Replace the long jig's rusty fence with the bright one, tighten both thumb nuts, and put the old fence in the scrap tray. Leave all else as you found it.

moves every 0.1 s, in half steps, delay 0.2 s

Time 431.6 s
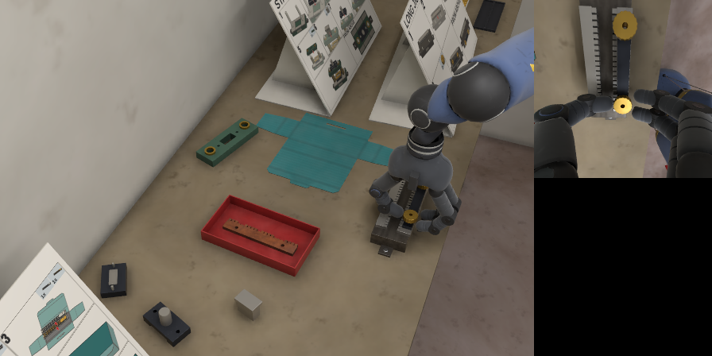C544 R567737466500600500594500466029t500474659i515525660m485525660e670634507

R499498497500408500500e508498495
R499498497500408500500
R499498497500408500500e508496495
R499498497500410500500e500508512
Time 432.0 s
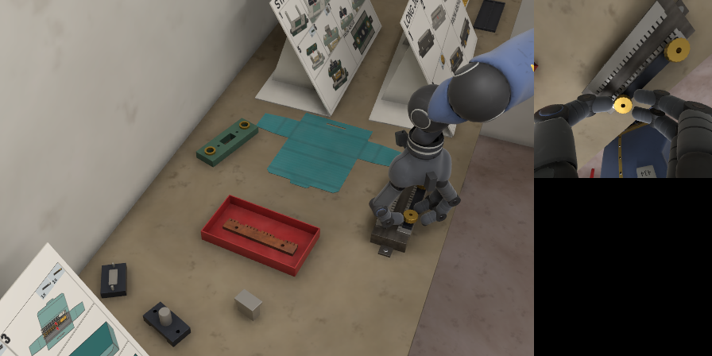C544 R567737466500600500594500535029t500474659i515525660m485525660e671633505

R501496498500414500500e496522526
R501498498500418500500
R501498498500424500500
R500496496500430500500
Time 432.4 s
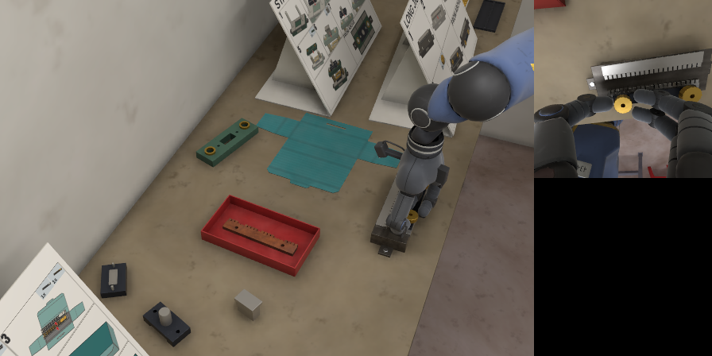C544 R567737466500600499550501586029t500474659i515525660m485525660e670634506

R501498498500438500500e505496496
R501498498500446500500
R499498497502452501500
R499498497502466501500
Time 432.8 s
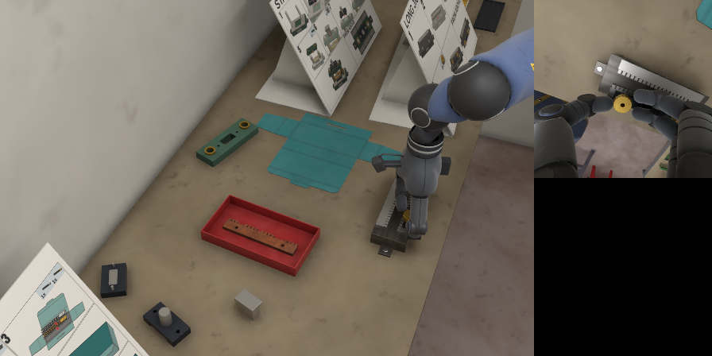C544 R567737466500600499501501600029t500474659i515525660m485525660e671634506

R499498497500484500500
hold
hold
hold
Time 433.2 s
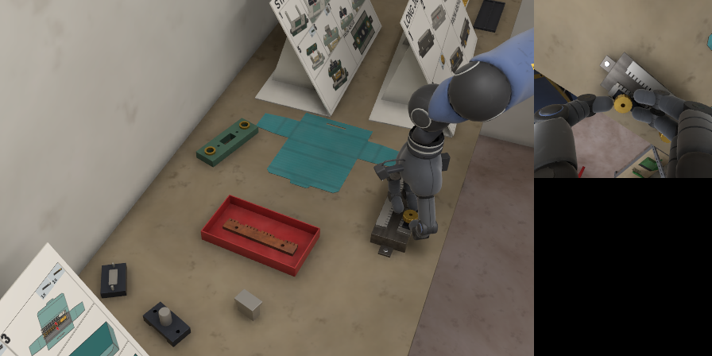C544 R567737466500600500480500598029t500474659i515525660m485525660e671634506

Rt500505500i500495500m500495500
hold
Rm500495500
Rt500498499i500495500m500495499
Rt500498499i500495500m500495499
Ri500495500m500495500
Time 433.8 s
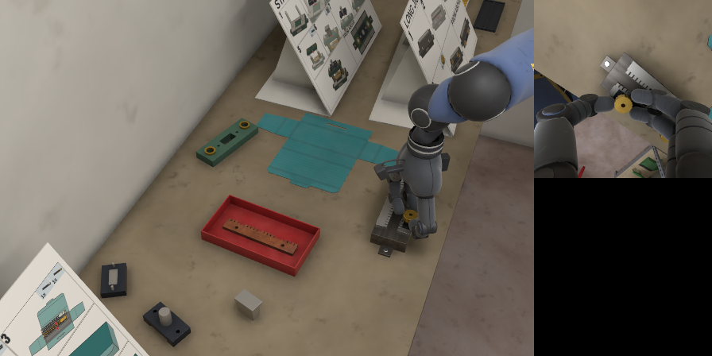C544 R567737465500600499480500598021t500477659i515521660m485521660e671634506

Ri500495500m500495500
Rt500503500i500499500m500499500
Rt500507498i500497498m500497498
Rt500511495i500494496m500494496
Rt500511494i500492495m500492495
Rt500512495i500491496m500491496
